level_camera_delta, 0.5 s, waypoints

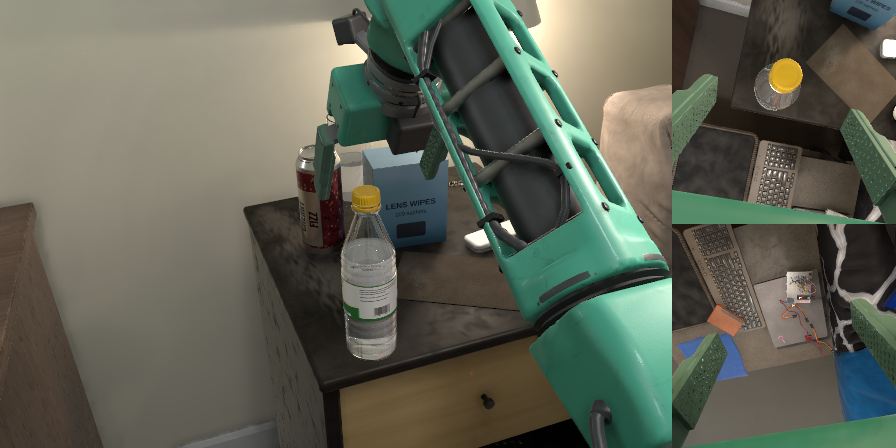R 367 243 460, 0 100 0, 95 0 31, 104. L 26 274 592, -15 86 50, 96 0 29, 104. Camera 1188, -3 49 87, 100 6 0

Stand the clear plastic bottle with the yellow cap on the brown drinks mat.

R500500500 L493518522500500501460
